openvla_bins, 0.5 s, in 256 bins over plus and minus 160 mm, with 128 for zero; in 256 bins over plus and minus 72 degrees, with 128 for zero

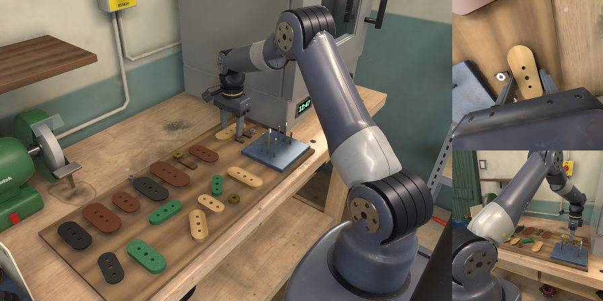R 18 -69 1179, 0 82 58, -74 -39 55, 52. Base. Camera 1536, 0 -82 -58

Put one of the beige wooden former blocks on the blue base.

128 128 128 128 128 128 14 128 128 128
